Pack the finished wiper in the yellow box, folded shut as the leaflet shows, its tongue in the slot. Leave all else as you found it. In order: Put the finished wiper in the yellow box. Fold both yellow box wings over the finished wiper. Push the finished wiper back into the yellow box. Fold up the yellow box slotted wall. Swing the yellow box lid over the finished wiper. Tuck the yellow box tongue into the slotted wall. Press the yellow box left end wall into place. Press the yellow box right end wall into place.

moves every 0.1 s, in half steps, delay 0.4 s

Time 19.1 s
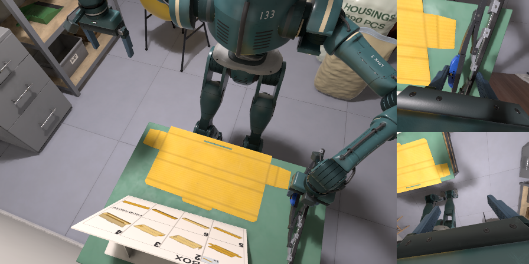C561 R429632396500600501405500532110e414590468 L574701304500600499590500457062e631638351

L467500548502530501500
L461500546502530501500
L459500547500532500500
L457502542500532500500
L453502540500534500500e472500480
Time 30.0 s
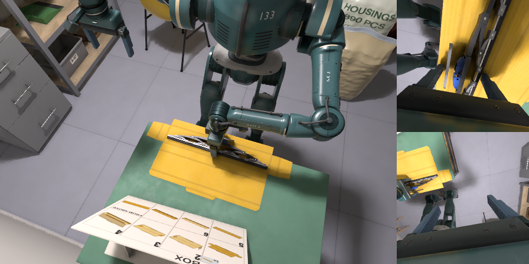C561 R429632396500600501405500532110e414590468 L510716358500600500469500405094e583652342

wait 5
L501506498
L501514498
L501518498
hold
L500518500
hold
L502520501
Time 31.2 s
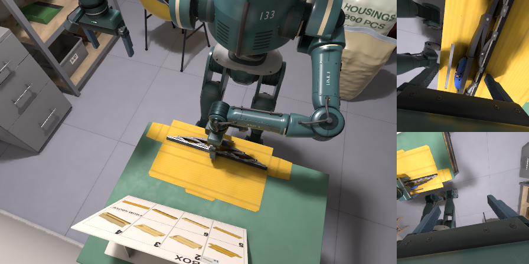C561 R429632396500600501405500532110e414590468 L510717357500600499469499405107e583653342

hold
hold
hold
L502518501
L503518503
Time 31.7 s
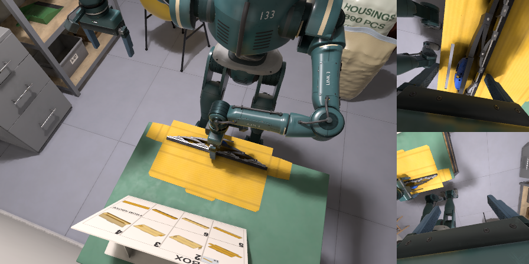C561 R429632396500600501405500532110e414590468 L510717357499600498470498405107e583653342

L504518506
L505520509
L506520511
L505518513
L507518514
L508520517511502496500
L509520519
L508520521
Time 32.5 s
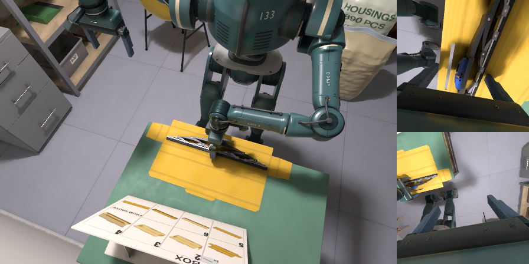C561 R429632396500600501405500532110e414590468 L510717358499600496470496405109e583653342

L508522521
L510522522
hold
hold
hold
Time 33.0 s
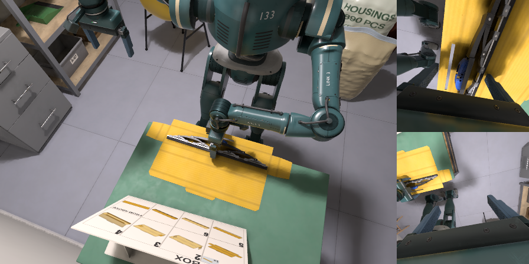C561 R429632396500600501405500532110e414590468 L510717359498600496470495405109e583653342

L508508512
L507494510
L505482504511496496500
L505468498508490497500
L511458496505488498500
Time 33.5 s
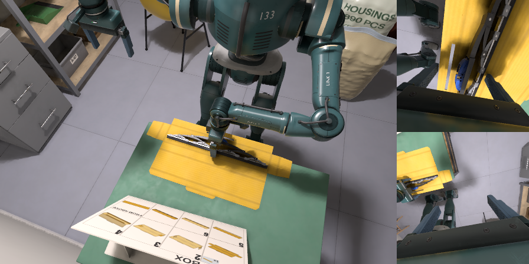C561 R429632396500600501405500532110e414590468 L510717360498600495469495405109e583653342

L519456493503488497500
L531456490501488498500
L543458489501488498500
L554460488503488499500
L561468486503488499500
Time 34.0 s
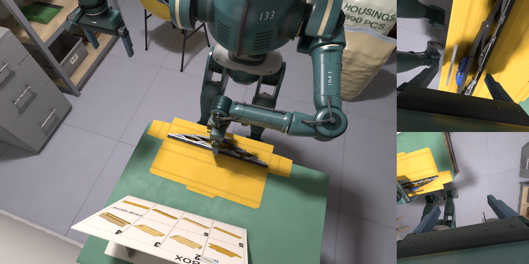C561 R429632396500600501405500532110e414590468 L512711360501600501474501403108e584651341

L566474486501488498500
L567480484501490498500
L565482484503490499500
L562488485503488499500e564482514
L559490487501488498500
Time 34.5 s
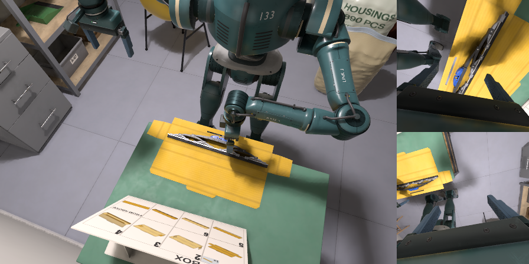C561 R429632396501600501405500532110e414590468 L524701357501600503485503401108e597646340

L551494490501488498500
L544496491502488496500
L535496492502488496500
L520498494
L507500499500498500500
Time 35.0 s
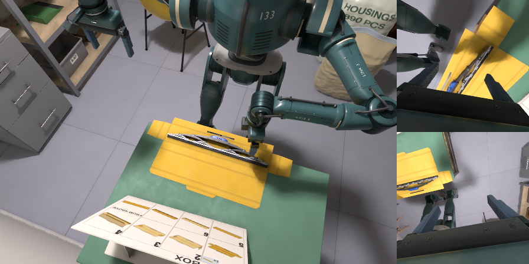C561 R429632396500600501405500532110e414590468 L541696353502600504496504400108e614642343

hold
hold
hold
L498500499
L493502501501500503500
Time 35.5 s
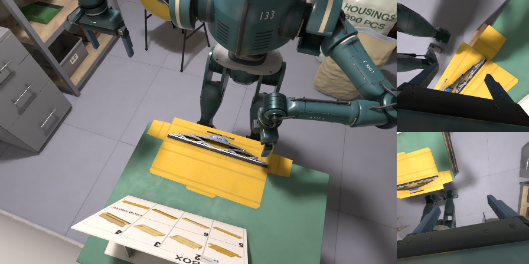C561 R429632396500600501405500532110e414590468 L548695352503600505503505400108e622641346

L484506506501498507500
L476508509501496512500
L468510512502494514500e495524502
L459512516503492517500
L451512519504490520500e489538506
L443510522504490524500
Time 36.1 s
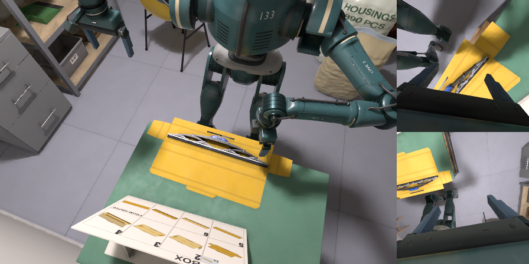C561 R429632396500600501405500532110e414590468 L546696353500600505504505400108e621641346

L437510526507488528500e490548513
L432506528510484531500e491556516
L427502530513482534500e489558519
L424496531514480537500e489560524
L424488531517476539500e490564531
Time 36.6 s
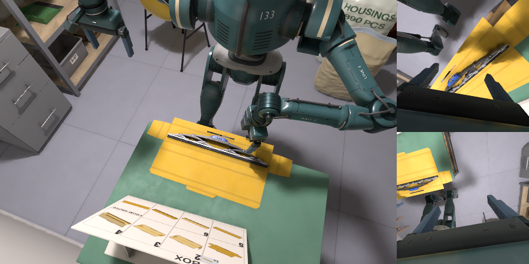C561 R429632396500600501405500532110e414590468 L533699357481598508511510401108e619649347

L422482530520472542500e491568538
L424474527522470543500e491568544
L429468520524468544500e492570551
L436462510527466546500e495570559
L445458501531464547500e497570569
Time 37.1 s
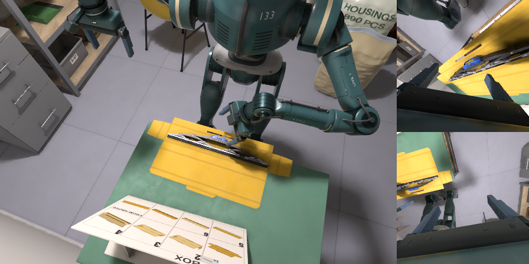C561 R429632396500600501405500532110e414590468 L514698365449585514523529407108e616665352

L454454490531460547500e497566578
L467454480532456546500e498562585
L483454470534456546500e501558593
L499460460535454545500
L515468449534454542500
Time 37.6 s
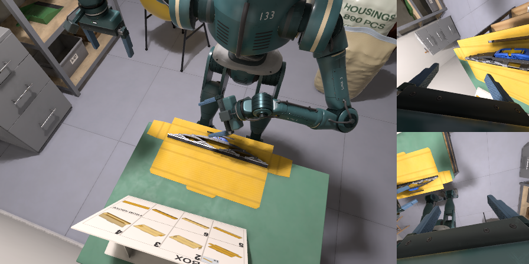C561 R429632396501600501405500532110e414590468 L497689368416554510531561427108e613683366

L532478444532452541500
L549488441529452538500
L563498441526450534500e503518618
L576508445523450531500
L589518451521452527500e504498616
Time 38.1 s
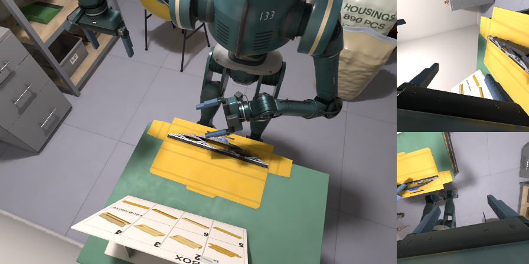C561 R429632396501600501405500532110e414590468 L496678358403518482523590463108e613697390

L596524458518454524500
L604530466515454520500e502482606
L608532477512456517500
L606532489509460513500
L606532498507464508500
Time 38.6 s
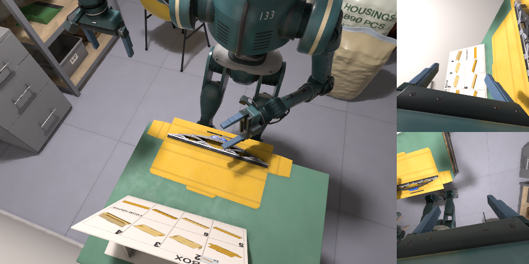C561 R429632396500600501405500532110e414590468 L515680344417499444505599491108e615700420

L603532506505468504500
L595528513504470502500
L588524519502474501500
L580518522501478498500e493456563
L571514524502482496500
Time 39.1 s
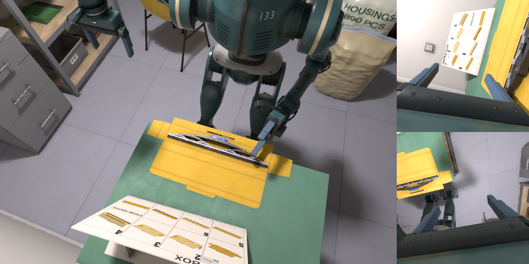C561 R429632396501600501405500532110e414590468 L543688341443497418495600500108e616693447

L562512524502484496500
L554510522500486496500
L545508521500490496500
L535504519499492497500
L528502515499494497500
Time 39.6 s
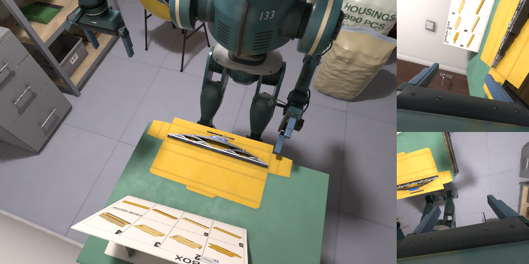C561 R429632396500600501405500532110e414590468 L565693346460499408496600501108e616682464

L519502511
L511502505501498498500
hold
hold
L500500500
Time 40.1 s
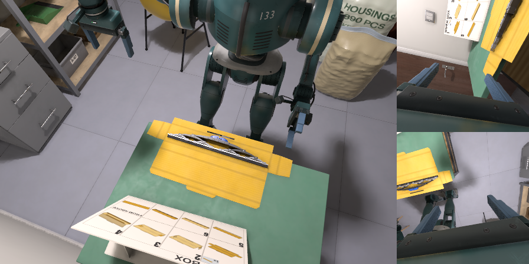C561 R429632396500600501405500532110e414590468 L575695351468500405499600500108e616674471

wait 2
R500502500
R503506499499504497500
R508512497499508493500
R511516496499512488500
R513522495500516485500e488522497
R519528493500522480500
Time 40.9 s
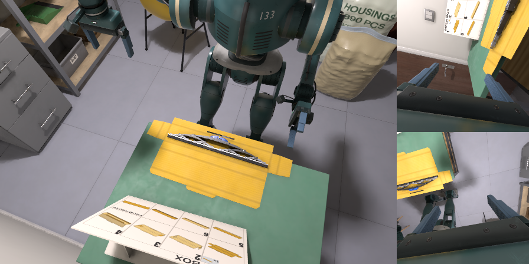C561 R429632396500600501405500532110e414590468 L576695352468501405499600501108e616673472

R524534491500526476500
R528538491502532472500e483542499
R534540494506536468500
R538542493508542464500e480554500
R542540491511544461500 Le492500503
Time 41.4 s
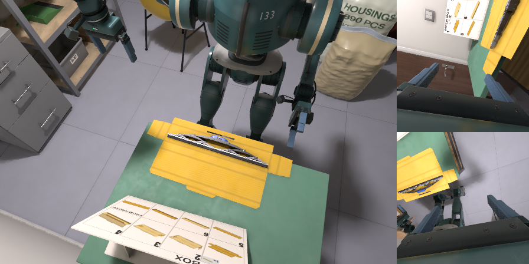C561 R432637395512599499411511544110e412595468 L576695352468501405499600501108e616673472

R546540490516548457500e483564503
R550538492522552453500 L500500500
R553534491528556449500
R554530492534558445500
R555526490540560441500
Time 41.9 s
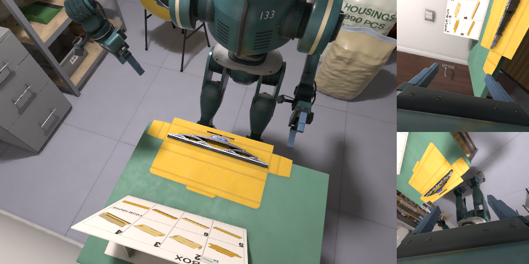C561 R442648392540591496438531572110e407607468 L576695352468501405499600501108e615672472

R553520489546558440500e504594520
R552516489553558434500e511592523
R545510488559556430500
R539506487565554426500
R533502486570550424500e534584536
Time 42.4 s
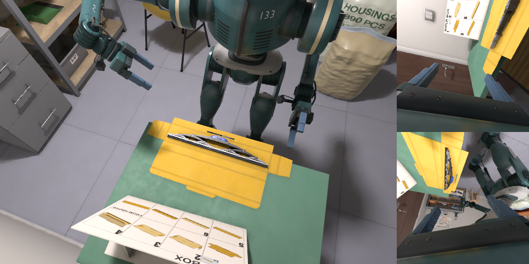C561 R456656390574566488497522597110e405626471 L576695352468501405499600501108e615672472

R525502485574546420500e541586539
R517500486576540416500e550580540
R509500484579534411500e557572544
R500502485578530408500e561564544
R493508486577526404500e569562547
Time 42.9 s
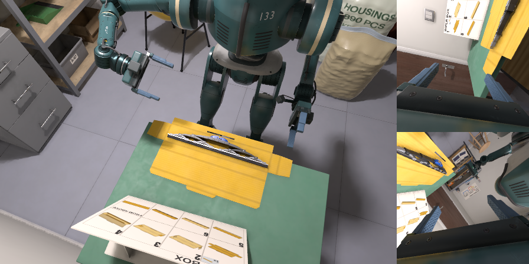C561 R467659386592521468538455581110e410648478 L576695352468501405499600501108e615673473

R485512489575522400500e573556547
R480516491568516399500e576546546
R475522493565514398500e581538544
R471528496558512397500e584532543
R471534500553510395500e587524540
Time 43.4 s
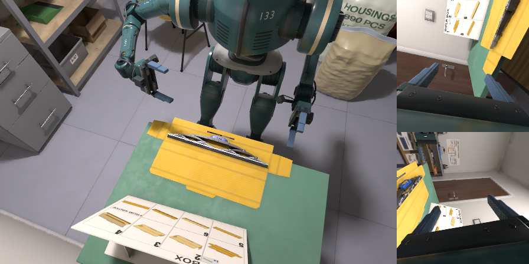C561 R468660382578481440489402518110e425667490 L576695352468501405499600501108e615673472

R472538504547508394500e586518538
R472540507541508398500e583512534
R475544511535508400500e582506531
R478546514529508403500e580500528
R479546517523508407500e578496523
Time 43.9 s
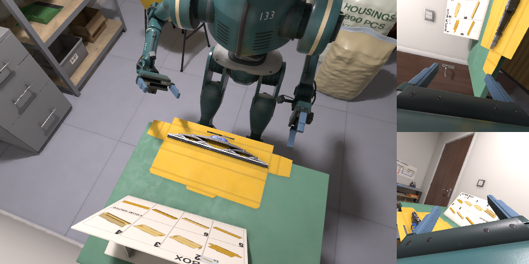C561 R462666380540465416414455477110e447677501 L576695352468501405499600501108e615673472

R483546518519510412500
R486544520516510417500e569492517
R488542521511512424500
R491538520508512431500
R495534520505510436500e551488508
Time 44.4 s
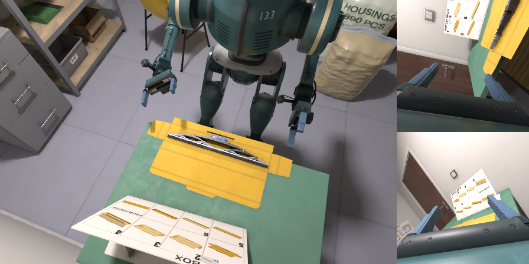C561 R456678384503473404413547484110e468678509 L576695352468501405499600501108e615673472

R498532519504510444500
R497526516502510453500
R499522513502508461500
R499520511502508468500e531492499
R500516509501506474500
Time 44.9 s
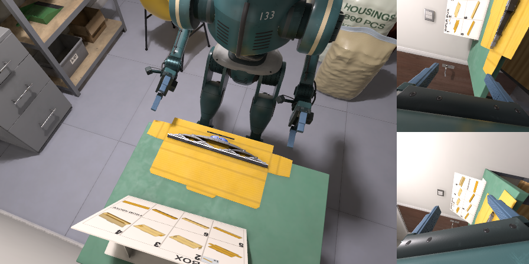C561 R453688389480489403463593497110e484675513 L576695352468501405499600501108e615673473

R501510507501504483500
R500504504499502493500
R500502500499502497500
R500500500
hold
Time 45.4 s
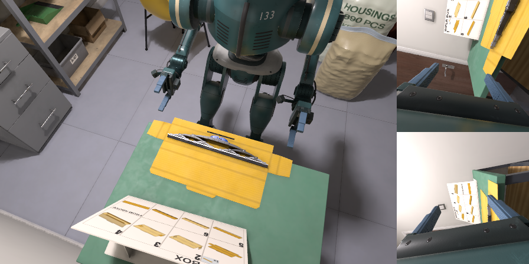C561 R453694392470499405497600500110e492673513 L576695352468501405499600501108e615673473

R500500500
R500502500500500500460 L500502500500500500496
R501510498500500500460 L500510500
R499520497500500500460 L500518500
R499526497500500500460 L499526497500500500496
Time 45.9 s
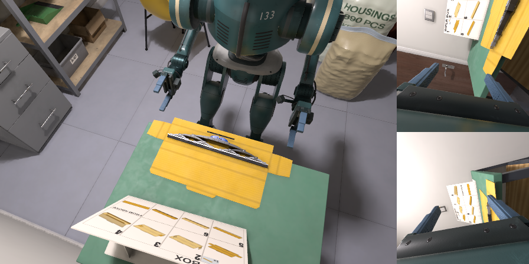C561 R453694393469500405500600500110e494672513 L576695352468501405499600501108e615673472

R499530497500500500460 L499532497
R499536497500500500460 L499536497499500502496
R498540495500498500460 L498538495
R497542492502498501460 L498540495500500500496
R497542492502500501468 L496540494
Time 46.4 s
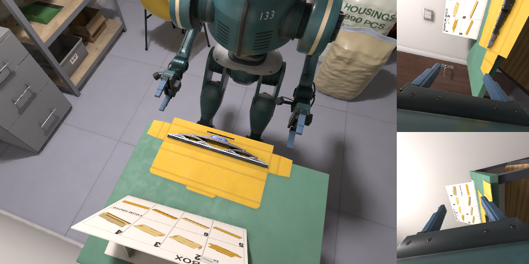C561 R453698393469500405500600500077e493674512 L576698351468501405499600501100e614674472

R498540490 L497540492501500498496
R497538488 L496538489
R495534487500500500500 L494534489500500500496
R495526487 L493528486
R494518484 L494520484500500500496
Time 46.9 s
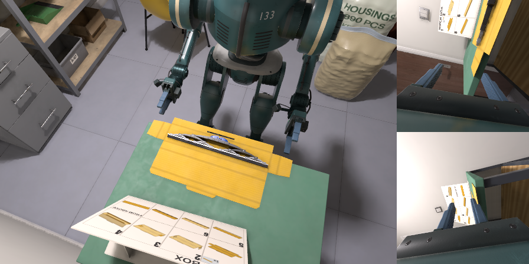C561 R452708391470500405500600500032e491678509 L575708350468500405499600500092e613678468

R494512484 L496512485
L498504490500500500496
L501502498
L502500501500500500496
hold
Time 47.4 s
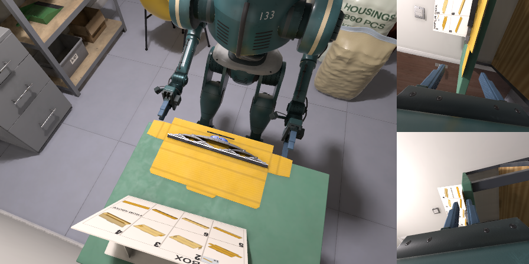C561 R451716387469500405500600500018e490683504 L574716347468500405499600500080e612684463

L500500500500500500496
hold
L500500500500500500496
hold
L500500500500500500496
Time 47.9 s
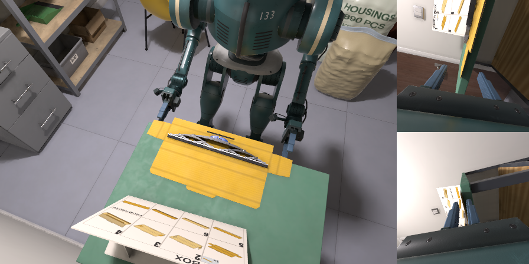C561 R451717386469500405500600500018e489684503 L574717346468500405499600500072e612685462

hold
L500500500500500500496
hold
L500500500502500501496
hold
